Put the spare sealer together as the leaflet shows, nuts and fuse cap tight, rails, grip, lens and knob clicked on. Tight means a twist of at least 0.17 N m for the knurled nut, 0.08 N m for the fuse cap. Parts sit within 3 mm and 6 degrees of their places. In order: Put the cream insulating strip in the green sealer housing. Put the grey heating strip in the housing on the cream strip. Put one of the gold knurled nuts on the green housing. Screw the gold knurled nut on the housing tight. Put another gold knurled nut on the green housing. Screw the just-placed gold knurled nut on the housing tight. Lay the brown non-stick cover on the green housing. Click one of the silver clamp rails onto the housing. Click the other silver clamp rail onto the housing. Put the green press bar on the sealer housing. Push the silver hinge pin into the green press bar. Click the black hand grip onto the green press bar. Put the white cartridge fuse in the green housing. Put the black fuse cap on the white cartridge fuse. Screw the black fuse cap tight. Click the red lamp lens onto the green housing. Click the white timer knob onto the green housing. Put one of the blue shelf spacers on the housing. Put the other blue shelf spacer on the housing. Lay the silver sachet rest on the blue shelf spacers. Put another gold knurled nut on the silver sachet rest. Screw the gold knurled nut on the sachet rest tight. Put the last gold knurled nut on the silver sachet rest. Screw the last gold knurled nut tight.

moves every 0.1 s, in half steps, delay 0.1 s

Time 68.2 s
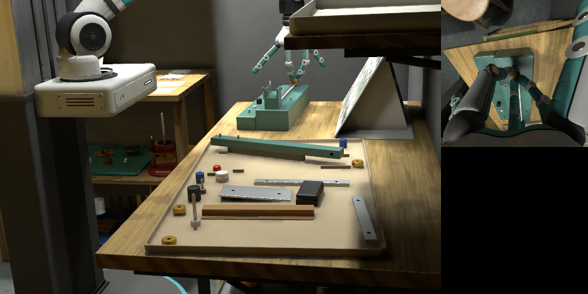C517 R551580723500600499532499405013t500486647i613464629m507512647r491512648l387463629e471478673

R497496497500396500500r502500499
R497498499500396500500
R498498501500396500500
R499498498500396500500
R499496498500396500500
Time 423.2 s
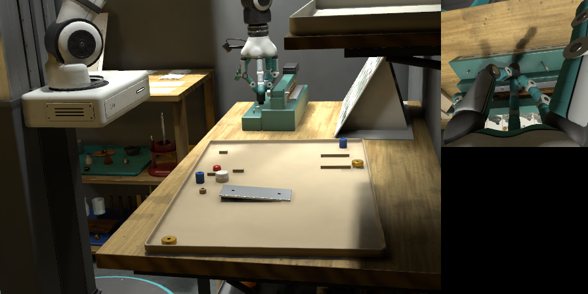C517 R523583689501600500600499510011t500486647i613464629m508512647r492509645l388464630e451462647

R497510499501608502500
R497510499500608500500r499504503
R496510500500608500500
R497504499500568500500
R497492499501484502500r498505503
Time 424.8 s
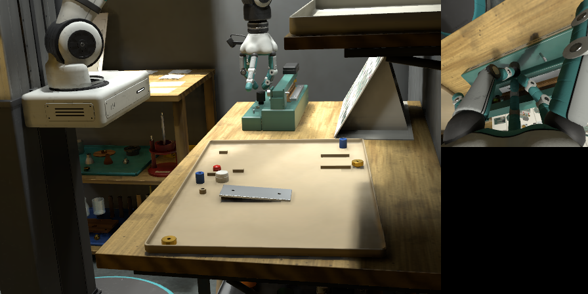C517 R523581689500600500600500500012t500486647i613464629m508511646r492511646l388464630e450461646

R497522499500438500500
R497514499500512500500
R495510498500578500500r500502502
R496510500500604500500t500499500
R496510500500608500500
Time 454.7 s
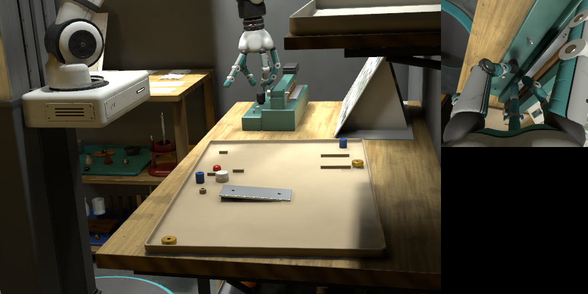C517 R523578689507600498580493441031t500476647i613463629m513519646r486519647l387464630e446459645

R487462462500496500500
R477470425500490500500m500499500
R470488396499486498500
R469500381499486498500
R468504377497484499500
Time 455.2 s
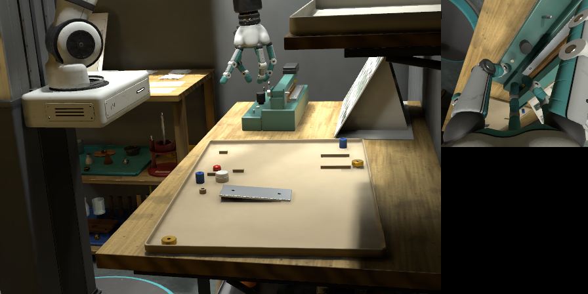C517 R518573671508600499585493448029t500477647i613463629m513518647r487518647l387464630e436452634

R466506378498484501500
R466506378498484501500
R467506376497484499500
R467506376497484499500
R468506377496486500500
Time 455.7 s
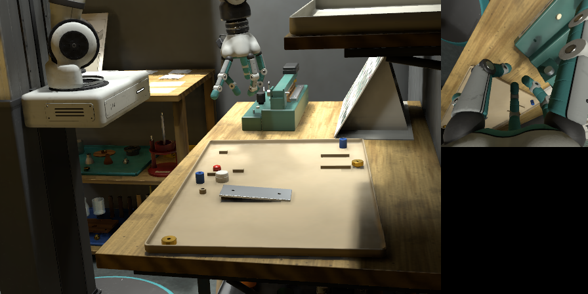C517 R509575638509600500592492461029t500477647i613463629m513518647r487518647l387464630e424448624

R468508377496486500500
R467508376497484499500
R467506376497484499500
R467506376496484500500
R467506376496484500500
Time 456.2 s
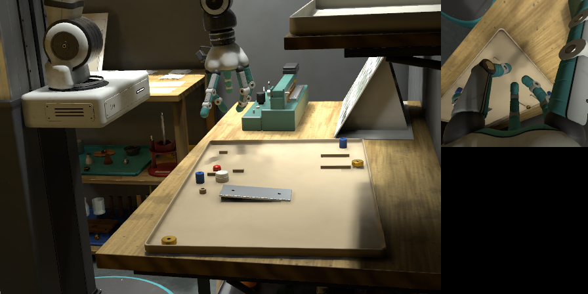C517 R499577605510600500596491475029t500477647i613463629m513518647r487518647l387464630e419447619

R469506377496486500500
R468510379496486500500
R473528390497486499500
R477544408497488499500
R486554441
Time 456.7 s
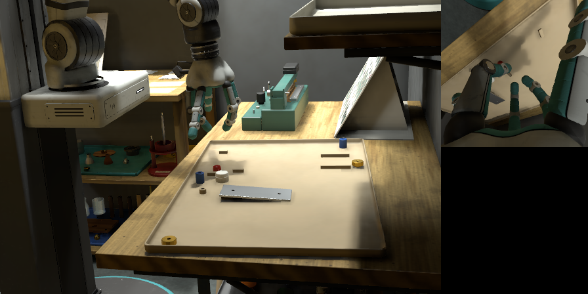C517 R491583574511599500599489489029t500477647i613463629m513518647r487518647l387464630e424449611

R494550472496498501500
R499530492
hold
R498500501
hold
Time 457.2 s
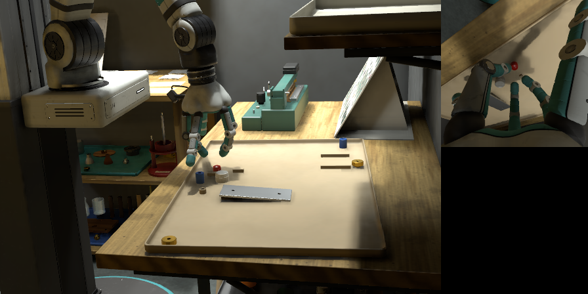C517 R489591568510599499599490491029t500477647i613463629m513518647r487518647l387464630e430451606

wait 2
R500498500
hold
R500500500
R500500500
hold
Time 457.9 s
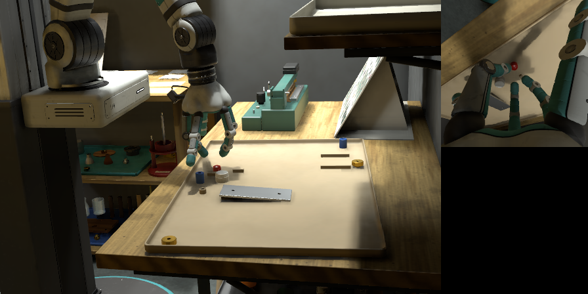C517 R490591568510599499599490491029t500477647i613463629m513518647r487518647l387464630e430451606

hold
R498514501500504500500
R498528501500510500500
R498528501
R500522500
R500522500
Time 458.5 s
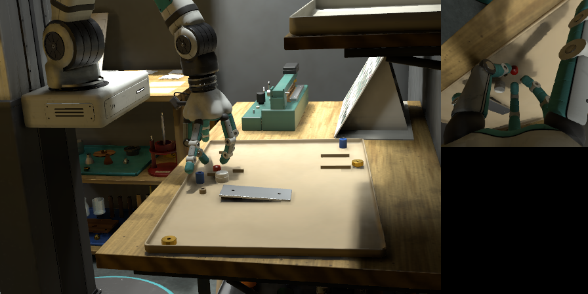C517 R490596568510599498599490487029t500477647i613463629m513518647r487518647l387464630e434452603

R502518499
R500510500
hold
hold
R497500499
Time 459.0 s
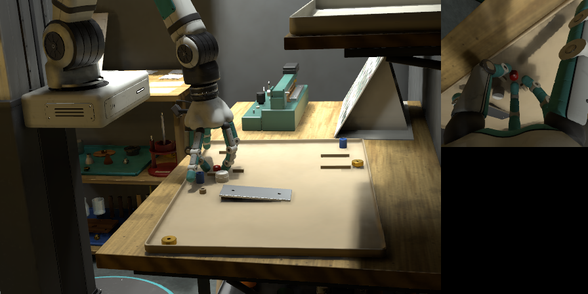C517 R490600568510599498599490487029t500478647i613463629m513518647r487518647l387464630e436454602

Rt500502500m499499500r501498500
R497500499502502499500t500505500m497496500r503495500
Rt500505500
R500498500t500505500m497496500r503495500
Rt500505500m497496500r504495500
Rt500505500m497496500r504495500
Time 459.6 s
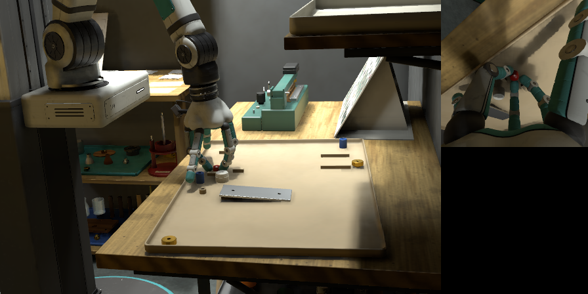C517 R490600568510599499598490486017t500484647i613463629m510514647r490513647l387464630e436454602

Rm497496500r503497500
Rt500502499m499499499r502497498
Rt500506496i499501501m497496497r504494496l501500500
Rt500510494i496502504m495493495r506491494l504501503
Rt500512493i493503506m494492494r507490493l506502505
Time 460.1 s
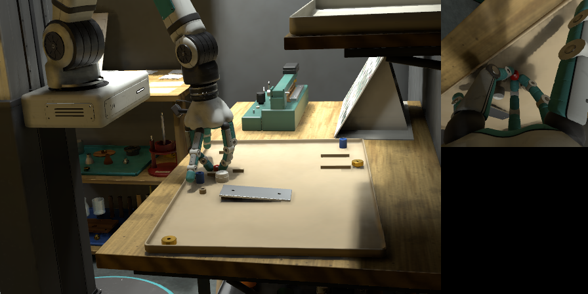C517 R490600568510599499598490486013t500486647i611464631m509512647r492512648l389464631e436454602

Ri492502507l506502505
Ri493502506l506502505
Ri494502505m494493496l506502505
Rl506502504
R497498499l506502504
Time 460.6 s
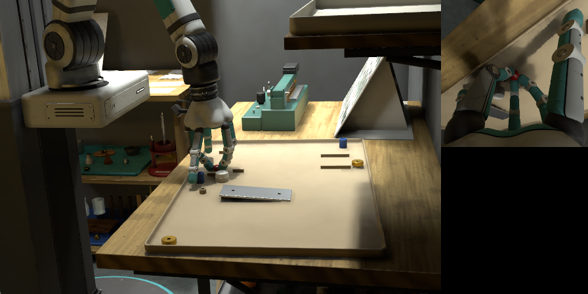C517 R490600568510599499598490486012t500486646i602467638m509511646r492511647l397467637e436454602

R497486499m494493495l507502504
R496474500i499500501l507502504
R494460500r506491494l507502504
R494458500l507502504
R496472501
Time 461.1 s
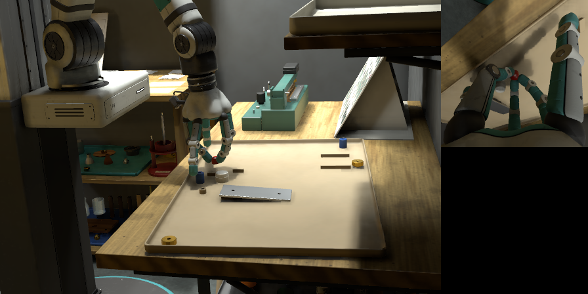C517 R489593568511599499598489486012t500486646i600468640m508511646r492511647l406470643e432452604

R498490501
hold
hold
R506494528
R515490561
R523484594500502500500
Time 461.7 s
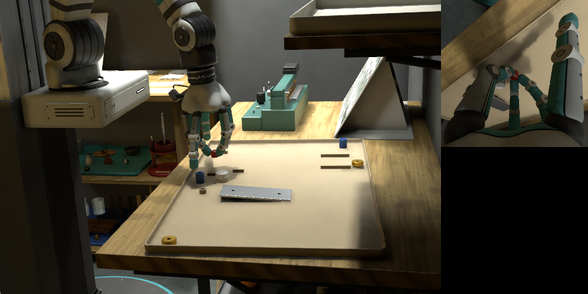C517 R490591571510599499598490486012t500486646i600468640m508511646r492511647l410471645e429450607

R529482615500504500500
R531480625500504500500
R532480627503504501500
R532480627503504501500
R535480628
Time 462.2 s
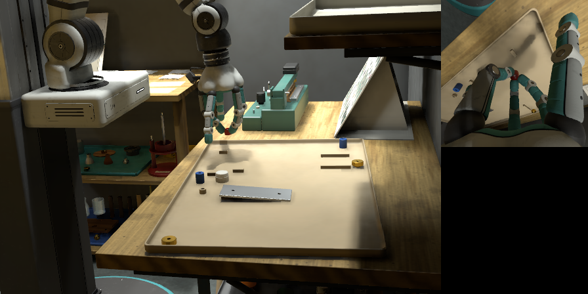C517 R499586604509600498598491483012t500486646i600468640m508511646r492511647l410471645e426448619

R535480628502502499500
R535480628502504499500
R532480627504504500500
R532480627504504500500
R532480627503504501500
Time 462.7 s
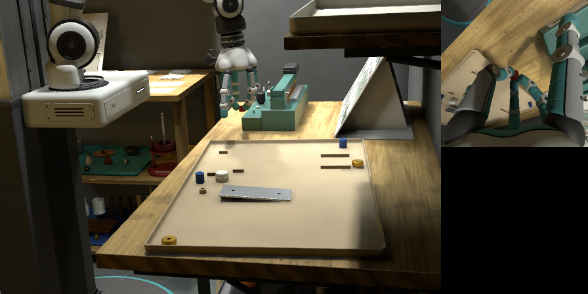C517 R508581636509600497597490480012t500486646i600468640m508511646r492511647l410471645e429449625

R534480626503504501500
R533484624
R530494617503502501500
R522526584
R512554547502502499500
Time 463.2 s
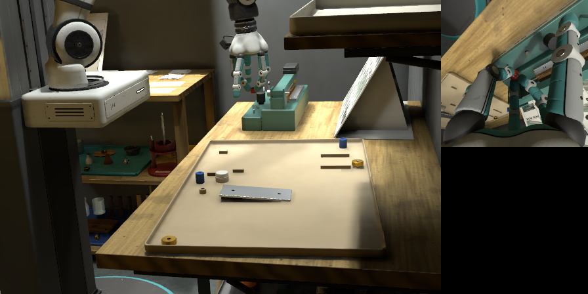C517 R518578673508600497597492477011t500486646i600468640m508511646r492511647l410471645e442455639

R505552518
R500534504
R499516498
hold
hold
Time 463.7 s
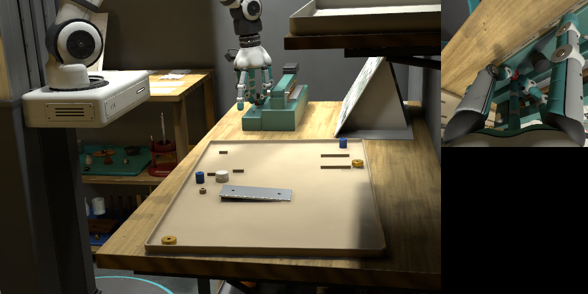C517 R520588676508600498597492476011t500486646i600468640m508511646r491511647l410471645e447458642

hold
hold
hold
R497496497
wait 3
R497508499
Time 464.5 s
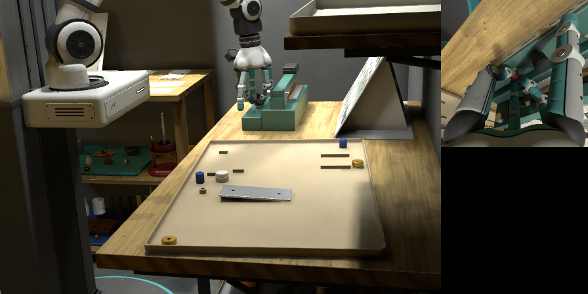C517 R519588676508600498597492476011t500486646i600468640m508511646r491511647l410471645e446458642

R497514499502500499500
R497510499
hold
hold
R498502501
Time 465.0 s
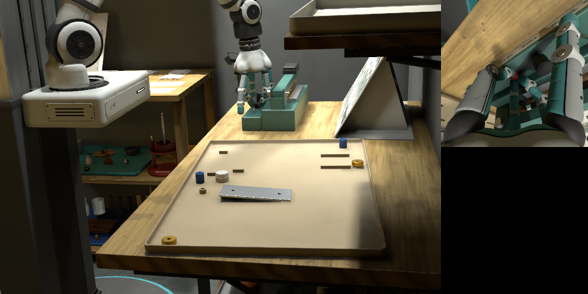C517 R519590676508600499597492476011t500486646i600468640m508511646r492511647l410471645e447459642

R498504501
R497506499
R497508499
hold
hold
R497498499
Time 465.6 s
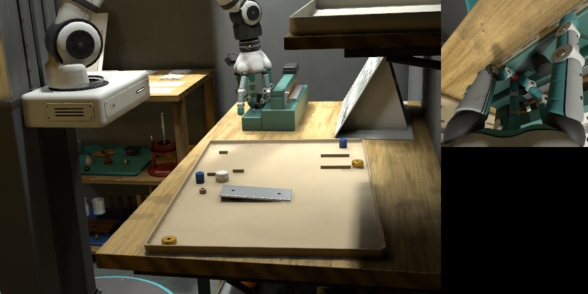C517 R519591676509600499597491476012t500487646i600468640m508511646r491512647l410471645e448459643

R497494499
R497494499
Rt499507497i499500500m496495497r506493496l501500500
R497494499500500500500t499507496
Rt499508496i499500501m495494496r507491495
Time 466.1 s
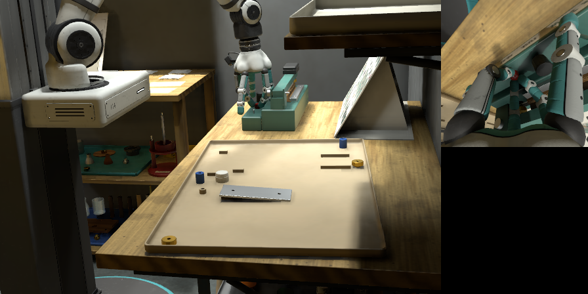C517 R519591676508600498597492476012t500487646i599468640m508512646r491512647l411471645e448459642

Rt499507496i498501501m496495496r505493495
Rt500502499i499500501m499498499r502498498
Rt500499500i500500499m500501500r499500500
Ri501500499r499501500
Rt500499500m501501500
Rt500499500r500501500
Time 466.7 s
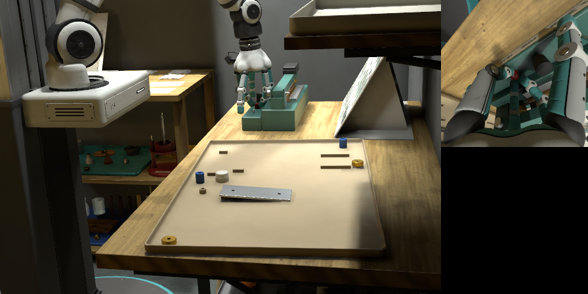C517 R519590677508600498597492476016t500485647i598468641m509513647r490513648l411471645e447459642

Rt500497500m502502500r498502500
Rt500496500r498503500
Rt500497500i505498497r498503499l493498497
Ri509497494m501501500r499501499l487496493
Rt500499500i511496492r500500499l487496492
Ri508497493l487496491
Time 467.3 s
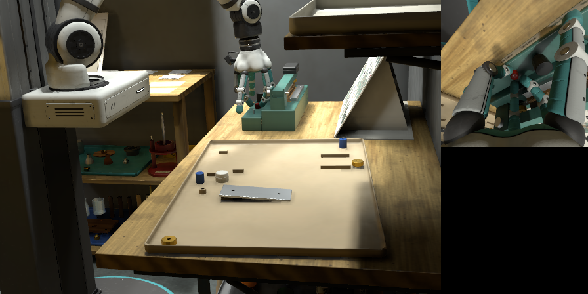C517 R519590677508600498597492476022t500482647i606466635m511515647r488516647l401468640e447459642

Ri505498495l488496491
Ri504499496
Ri503500498l494498495
R499496498i502500498
R499484498i504499496
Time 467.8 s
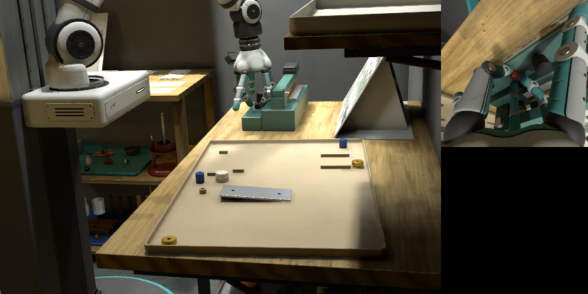C517 R519590676508600498597492476022t500481647i609465633m511515647r488515647l389464631e447459642

R497470499
R497464499
R497466499l499500499
R499478498i501499499
hold
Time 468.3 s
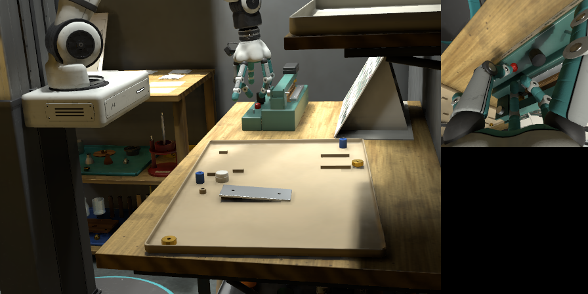C517 R519583676508600498597492476022t500481647i612464630m511515647r488515647l388464630e444456640

hold
hold
R496472495t500496500m502503500r498503500
R494446485t500493500m504506500r496506500
R487444449500502500500t500492500m505507500r496507500
R479460414500504500500r497505500
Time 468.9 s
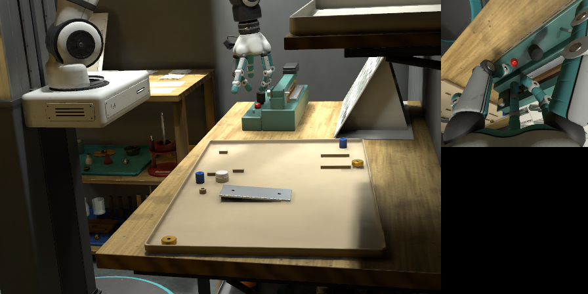C517 R519576674508600499597491476030t500476647i613463629m513518647r486519646l388464629e438453636

R476484389500506500500
R473504380499506498500
R471514376497506499500
R473514375497506499500
R473514375497506499500
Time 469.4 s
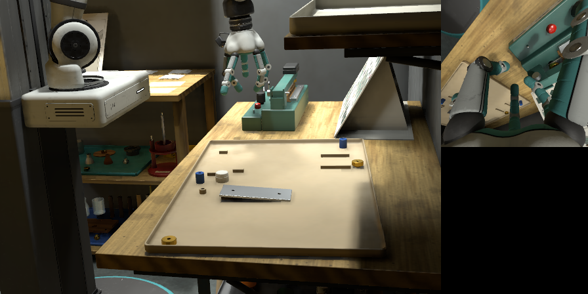C517 R512574643509600498595491471039t500472647i613463629m516522647r484522646l388464629e427449625

R471514376
R471516376497504499500
R473516375497506499500
R473514375497506499500
R472514373497506499500
